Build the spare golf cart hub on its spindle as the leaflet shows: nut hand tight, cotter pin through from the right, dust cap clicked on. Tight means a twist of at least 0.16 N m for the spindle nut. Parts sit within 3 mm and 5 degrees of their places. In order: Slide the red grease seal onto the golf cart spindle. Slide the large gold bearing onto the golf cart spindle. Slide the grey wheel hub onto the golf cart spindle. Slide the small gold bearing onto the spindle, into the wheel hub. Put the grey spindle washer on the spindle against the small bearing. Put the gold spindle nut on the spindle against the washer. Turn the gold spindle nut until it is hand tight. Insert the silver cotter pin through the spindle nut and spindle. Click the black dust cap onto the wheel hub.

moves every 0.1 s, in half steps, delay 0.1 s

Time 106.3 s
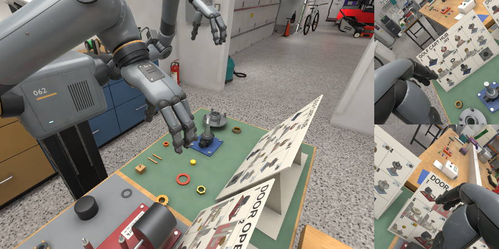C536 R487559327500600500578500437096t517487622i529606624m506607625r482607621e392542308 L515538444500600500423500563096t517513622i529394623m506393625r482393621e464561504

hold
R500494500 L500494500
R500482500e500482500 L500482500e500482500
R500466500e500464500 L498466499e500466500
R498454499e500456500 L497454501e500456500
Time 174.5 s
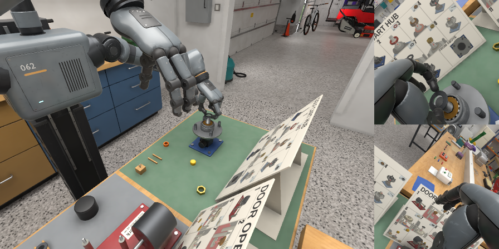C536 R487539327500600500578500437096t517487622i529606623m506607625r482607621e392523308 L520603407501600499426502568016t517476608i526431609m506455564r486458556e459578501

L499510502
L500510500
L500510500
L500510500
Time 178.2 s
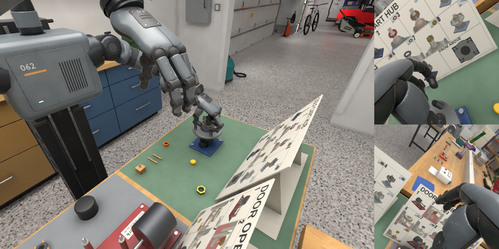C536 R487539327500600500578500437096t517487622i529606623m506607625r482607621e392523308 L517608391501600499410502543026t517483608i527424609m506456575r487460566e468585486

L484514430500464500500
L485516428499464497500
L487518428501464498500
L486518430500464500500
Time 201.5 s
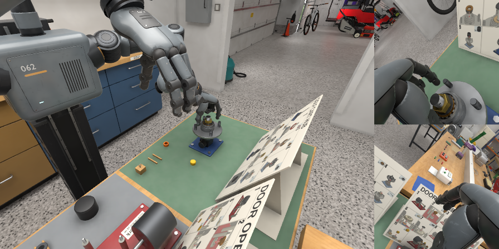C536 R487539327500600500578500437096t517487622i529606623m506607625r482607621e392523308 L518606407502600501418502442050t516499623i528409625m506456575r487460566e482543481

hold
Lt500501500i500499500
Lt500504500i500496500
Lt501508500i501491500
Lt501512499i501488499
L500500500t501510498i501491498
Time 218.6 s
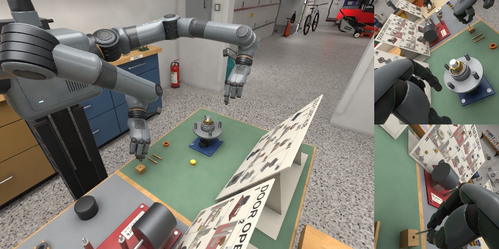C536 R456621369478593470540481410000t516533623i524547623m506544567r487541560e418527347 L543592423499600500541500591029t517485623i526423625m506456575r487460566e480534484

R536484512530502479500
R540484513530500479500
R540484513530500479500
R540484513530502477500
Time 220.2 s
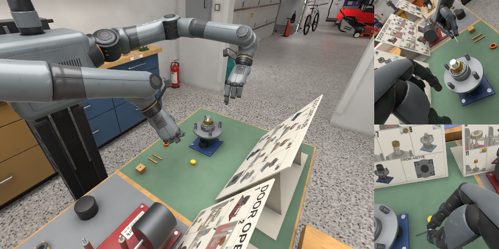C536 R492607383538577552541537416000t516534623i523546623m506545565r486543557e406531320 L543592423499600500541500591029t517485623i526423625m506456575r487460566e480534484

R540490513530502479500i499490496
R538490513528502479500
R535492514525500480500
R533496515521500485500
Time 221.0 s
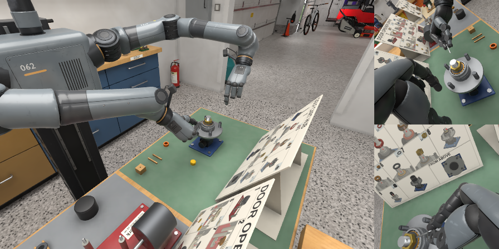C536 R508603391554544572550551431000t515534623i523545623m506545564r486543557e407544319 L543592423499600500541500591029t517485623i526423625m506456575r487460566e480534484

Rt504505499i500499499
Rm500500501r500499501
Rm500499502r500499502
Ri500499500
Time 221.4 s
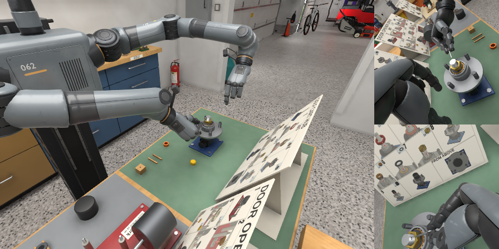C536 R510605393555543572550552431000t516533623i523545623m506545564r486543557e408545322 L543592423499600500541500591029t517485623i526423625m506456575r487460566e480534484

hold
R502500501
R503500503501498496500
R504502506502494494500
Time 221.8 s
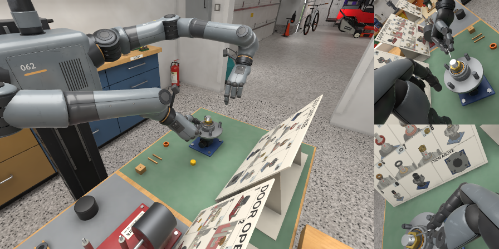C536 R510605393555543572550551431000t516533623i523546624m506544566r487542559e408545322 L543592423499600500541500591029t517485623i526423625m506456575r487460566e480534484

R507502505502494494500
R507500505500494494500
hold
hold
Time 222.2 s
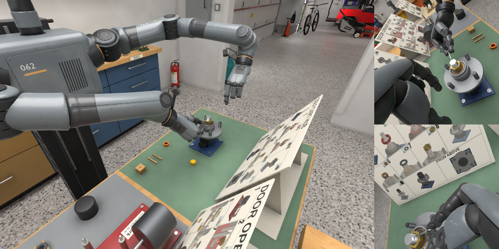C536 R511605394553540574556550433000t516533623i523546624m506544566r487542559e408547322 L543592423499600500541500591029t517485623i526423625m506456575r487460566e480534484

hold
R501504503500500496500
R504506506499498491500
R504506506
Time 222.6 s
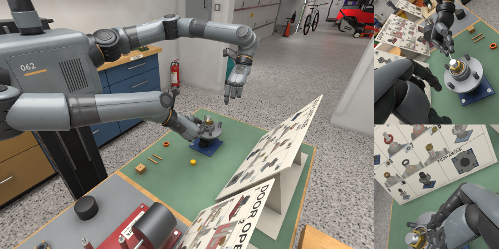C536 R511605395554539575557549434000t516533623i523546624m506544566r487542559e408547322 L543592423499600500541500591029t517485623i526423625m506456575r487460566e480534484

R504504506499500497500
R504502506
R504500506
hold
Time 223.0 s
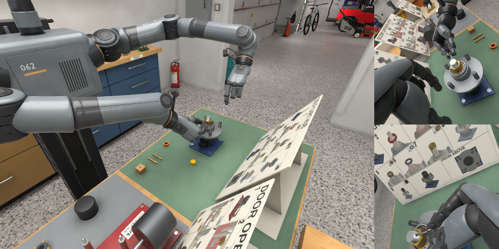C536 R512606396554538575559546434000t516533623i523546624m506544566r487542559e409549323 L543592423499600500541500591029t517485623i526423625m506456575r487460566e480534484

hold
hold
R500498500
R501498503
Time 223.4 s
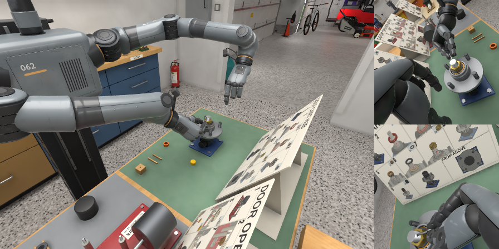C536 R513606397554538575559546434000t516533623i523546624m506544566r487542559e409549324 L543592423499600500541500591029t517485623i526423625m506456575r487460566e480534484

R504498506
R505496508
R505496508
R505496508498500499500
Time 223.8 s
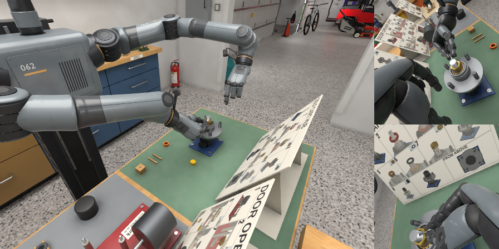C536 R514606398554538575559546434000t516533623i523546624m506544566r487542559e410549325 L543592423499600500541500591029t517485623i526423625m506456575r487460566e480534484

R505496508
R505498510499500497500
R505498510i499495498m500500501
R505498510t502506498i499494497m500501500
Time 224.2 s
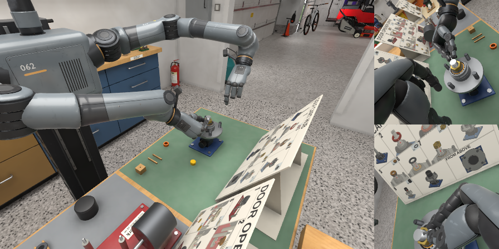C536 R515605399555539574559545433000t516534623i523547624m506544566r487542559e411549326 L543592423499600500541500591029t517485623i526423625m506456575r487460566e480534484

R505498508t502507498i499492496m500501499r500500499
R504498506t502508498i499491496m500501498
R502498505t503509498i499490496r500501498
R498500499
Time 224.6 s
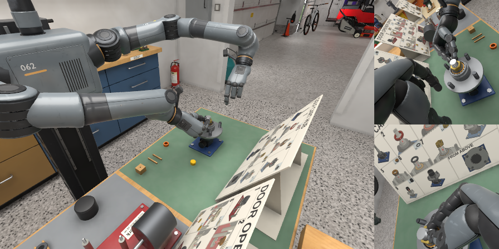C536 R516606401555539574559545433000t515535623i523547623m506545565r487542558e412549328 L543592423499600500541500591029t517485623i526423625m506456575r487460566e480534484

R498500499t504510498i499489495m500500499
Rt504511497i499488494
hold
hold
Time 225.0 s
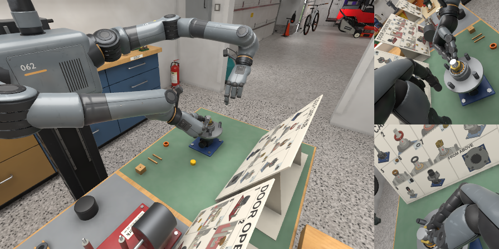C536 R516605401555538574559545433000t515535623i523546623m506545564r486543557e412549328 L543592423499600500541500591029t517485623i526423625m506456575r487460566e480534484

hold
R499498502t504507499i499493497
Rt504505499i499495498m500500501
R501496503i499494497m500499502r500499501
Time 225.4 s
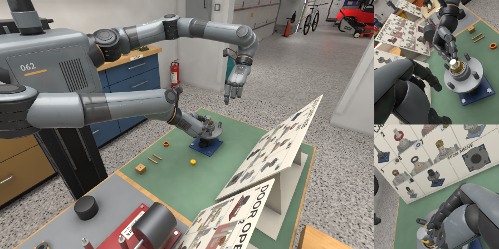C536 R516605401555538574559545433000t515535623i523547624m506545564r486543557e412549328 L543592423499600500541500591029t517485623i526423625m506456575r487460566e480534484

R503496503
Ri499492497r500499502
R502496505t504507498i499491496r500500501
Rt504508498i499490496m500501499r500501500
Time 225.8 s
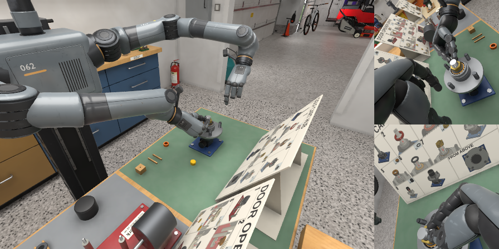C536 R516605401555539574559545433000t515535623i523547624m506544565r487542558e412549328 L543592423499600500541500591029t517485623i526423625m506456575r487460566e480534484

R500500500t505509498i499489495r500501499
R500500500t505510498i499488495
Rm500500499r500500499
Rt505510497
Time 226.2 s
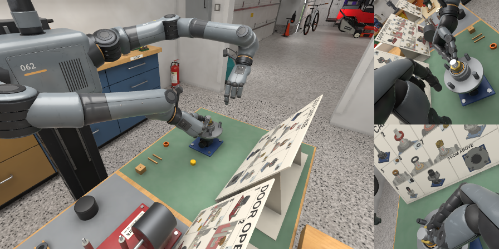C536 R516605401555538574559545433000t515535624i523546623m506545564r486543557e412549328 L543592423499600500541500591029t517485623i526423625m506456575r487460566e480534484

Rt505511497i499490496
hold
Rt504509498i499492497
Rt502503499i500497498
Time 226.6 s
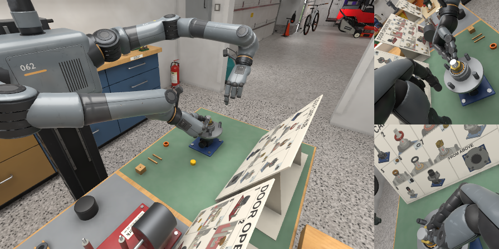C536 R516605401555538574559545433000t515535624i523546623m506545564r486543557e412549328 L543592423499600500541500591029t517485623i526423625m506456575r487460566e480534484

Rt500499500i500499500
Rt500498500i500501500
Rt500498500i500502501
Rt501498500i500503501
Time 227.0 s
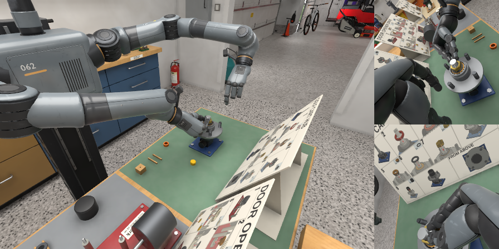C536 R516605401555538574559545433000t514532624i523546623m506545564r486543557e412549328 L543592423499600500541500591029t517485623i526423625m506456575r487460566e480534484

Rt502496500i501508502m500500501r500500501
Rt502491500i502518502m500499505r500499505
Ri502516501m500498507r500497506
Rt501496500i502517501m500499508r500498507
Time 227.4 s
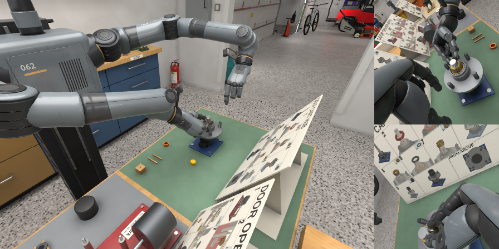C536 R516605401555538574559545433007t516526624i524555626m506544567r487542560e412549328 L543592423499600500541500591029t517485623i526423625m506456575r487460566e480534484

Rt501501500i501506499m500500506r500499505
Rt501504500m500501504
Rt501504500r500500502
Rt500503500i500499500
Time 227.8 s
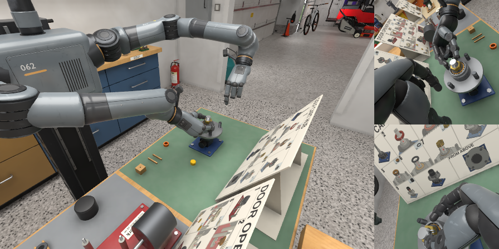C536 R516605401555538574559545433012t517526624i525565625m506544574r487540566e412549328 L543592423499600500541500591029t517485623i526423625m506456575r487460566e480534484

Rm500500501
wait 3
Lt500502500i500496500m500500503
Lt499510501i501488501m500496520
Lt500520500i502478500m500474541
Lt500522499i502477498m500450545
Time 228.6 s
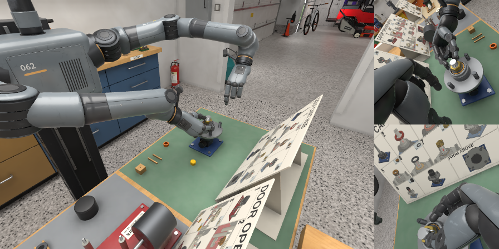C536 R516605401555538574559545433010t517528624i525564625m506544575r487540566e412549328 L543592423499600500541500591033t517487624i527419626m506457580r487460566e480534484

Lt500519497i501485498m500442530
Li501492498m500460511
Lt500506499i500496499m500479500
hold
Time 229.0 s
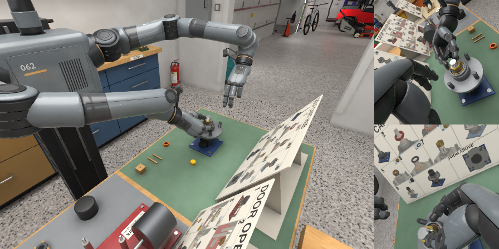C536 R516605401555538574559545433010t517528624i525564625m506544575r487540566e412549328 L543592423499600500541500591096t517510622i529396624m506400626r487460566e480534484

hold
hold
hold
R486488480 Lt500489502i499509501m500505500
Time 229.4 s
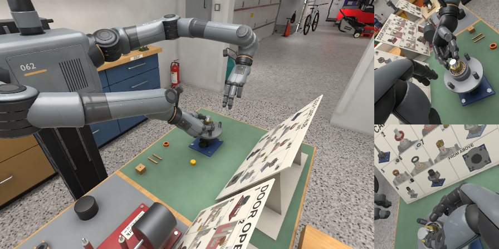C536 R516605401555538574559545433010t517528624i525564625m506544575r487540566e412549328 L543592423499600500541500591096t517513622i529394623m506393624r487460566e480534484

R471474459497498501500 Lm500511500
R467460440489494502500 Lt500490501i499508501m500512500
R469454432480490503500 L493498495t500495500i499506500m500505500
R468446428474488505500 L471496487500496500500t500499500i500502500
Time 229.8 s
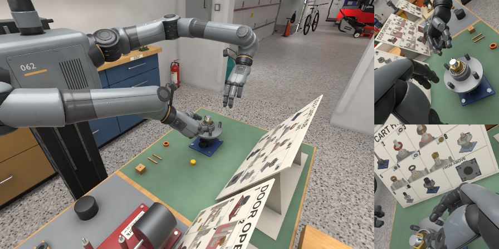C536 R510599391553543573561542432010t517528624i525564625m506544575r487540566e408544320 L543592423499600500541500591082t517502624i528403625m506404624r487460566e480534484

R467444425472486506500 L444494474500490500500t500493501i500505500m500504500r500500499
R465440424472484506500 L420492463500486500500t500499500i500501500m500503500r500500501
R464442422472484506500 L409492454500484500500t500494500i500503500r500500499
R467442420472486506500 L404490450500484500500t500502499i500499500m500501500r500500501
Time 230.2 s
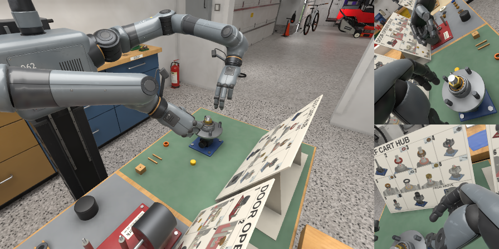C536 R503588375543560567566530431010t517528624i525564625m506544575r487540566e398529312 L530591417499600501534500594074t517498624i528407625m506406624r487460566e474530491

R469442419472486506500 L404492450500484500500i500499500
R468442421472486506500 L406496449497484501500t500503500i500499500
R467444420472486506500 L407500447497484501500
R466444422472486506500 L410504444500482500500
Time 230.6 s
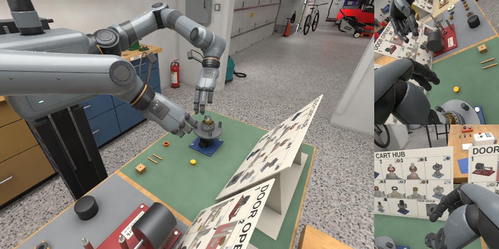C536 R495576357534575557571518432010t517528624i525564625m506544575r487540566e386521305 L509590405500600500521500598076t517500623i528407625m506407624r487460567e467524497

R467444425472486506500 L414510439500482500500
R467446425472486506500 L420514435499484502500
R471448426474486505500e456478492 L425516432499484502500
R479460444481490505500 L442514445498488499500
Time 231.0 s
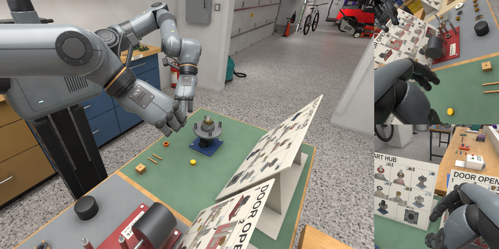C536 R488564339526587542578507437010t517528624i525564625m506544575r487540566e375516301 L491592392499600501509499600076t517500624i528407625m506407624r487460567e466524498

R484474464486494503500 L459510463498492499500
R489480474489494502500 L469510471500492500500
R490480475490494503500 L468510472500494500500
R490482477490496503500 L467510470500496500500e524544488
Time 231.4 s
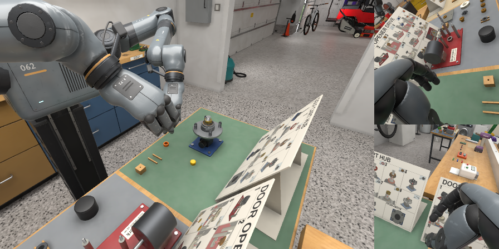C536 R484558331522591534581503441010t517528624i525564625m506544575r487540566e369514300 L481594383500600501502499600076t517500624i528407625m506407624r487460567e471528494

R492488482493498502500 L468508472500496500500e524580492
R494492487496498500500e498500499 L473508476500494500500e520610493
R497494490497498501500e496500500 L478506481498494499500e512632485
R497494490497498501500e496498500 L480504479498494499500e504648474
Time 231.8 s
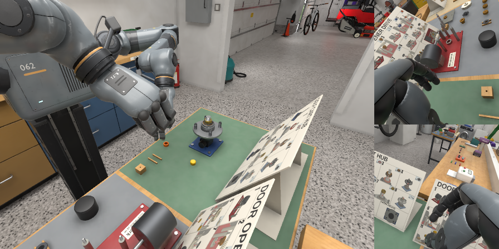C536 R482556327520593530582501443010t517528624i525564625m506544575r487540566e367513300 L474596377500600501498499600076t517500624i528407625m506407624r487460567e476544491

R495492490496498500500 L480504479500494500500e492650460
R495492490 L478506479500494500500e482640448
R496496494497500501500 L467510470500492500500e471640426
R497498497 L452510458501490498500e472616412
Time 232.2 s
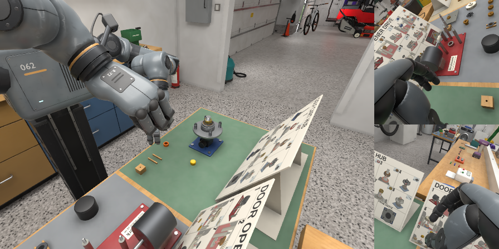C536 R482554325519594529583500444010t517528624i525564625m506544575r487540566e366512300 L470597373499600500492500600076t517500624i528407625m506407624r487460567e474575484

L444512450501490498500e489566418
L434514442501490498500e504530422
L425518434500486500500
L420518430500484500500
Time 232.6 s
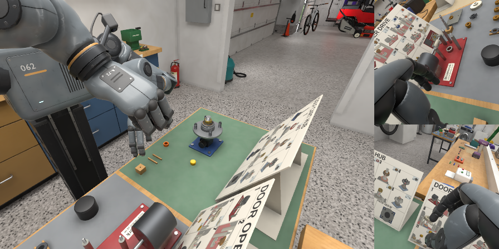C536 R482554325519594528583500444010t517528624i525564625m506544575r487540566e366512300 L457600361499600500483500599076t517500624i528407625m506407624r487460567e471593466

L420518430500484500500
L421518428500484500500
L422520429500484500500
L422520431500484500500
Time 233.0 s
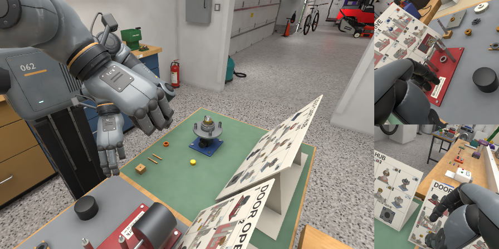C536 R481554325519594528583500444010t517528624i525564625m506544575r487540566e366512300 L440604345499600500471499596076t517500624i528407625m506407624r487460567e470597444

L424520432498484499500
L431520439498486499500
L444524450500490500500
L467532470500494500500
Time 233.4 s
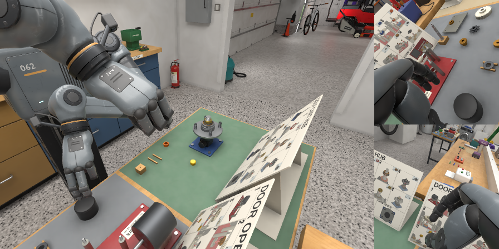C536 R481554324519594528583500444010t517528624i525564625m506544575r487540566e366512300 L424609331500600501460499592076t517500624i528407625m506407624r487460567e462598424

L487538489
L498530499497500501500
R501500503
hold
